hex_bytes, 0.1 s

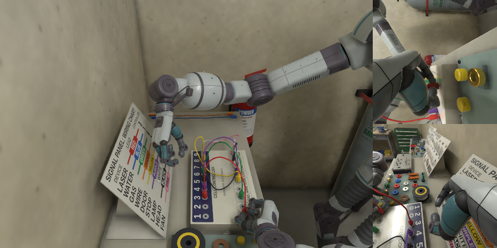R -42 583 642, 41 88 -23, -49 0 -87, 8, tips 24 38 133, 26 79 135, 9 55 93. L 159 704 528, -53 55 64, -71 12 -70, 0, tips 22 -43 132, 27 -72 135, 9 -56 79. Base. Camera 761, -2 56 83, 100 3 0

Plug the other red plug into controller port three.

800800800800800800ED68008008008008008008008008008087FD806800800800FEE800800800800800800800800800800800800
